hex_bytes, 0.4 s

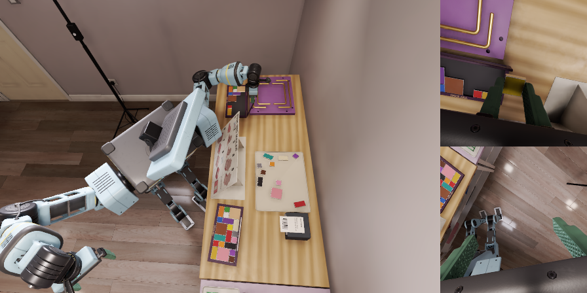R -438 782 42, 0 100 0, -73 0 -69, 110. L 114 1114 985, 0 100 0, -8 0 -100, 28. Base. Camera 1310, -6 86 51, 100 7 0

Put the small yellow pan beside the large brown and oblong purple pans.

80080080080080080000058F40B8E28098027CBC92800800800
